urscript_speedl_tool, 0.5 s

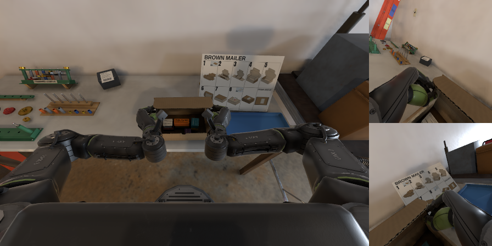R 117 423 371, -33 49 81, 87 -18 46, 0, tips 19 37 124, 25 55 127, 5 47 123, -12 47 120, -27 49 109. L -127 421 363, 27 49 83, 90 18 -40, 0, tips 18 -38 125, 24 -56 127, 4 -49 122, -12 -48 120, -28 -49 110. Base. Head 0 55. Camera 1299, 0 82 57, 100 0 0

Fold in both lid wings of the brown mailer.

speedl(in_tool([-0.040, -0.018, -0.004, -0.08, 0.22, -0.10]), a=5) # right
rq_move(255) # right
set_thumb([0.000, 0.000, 0.000]) # right
set_index([0.000, 0.005, 0.003]) # right
set_middle([0.000, 0.003, 0.002]) # right
set_ring([0.000, 0.000, 0.000]) # right
set_little([0.000, 0.000, 0.000]) # right
speedl(in_tool([-0.043, 0.016, -0.004, 0.08, 0.23, 0.10]), a=5) # left
rq_move(255) # left
set_thumb([0.000, 0.000, 0.000]) # left
set_index([0.000, 0.000, 0.000]) # left
set_middle([0.000, 0.000, 0.000]) # left
set_ring([0.000, 0.000, 0.000]) # left
set_little([0.000, 0.000, 0.000]) # left
set_base([0.000, 0.000, 0.000])
set_head([0.00, 0.00])
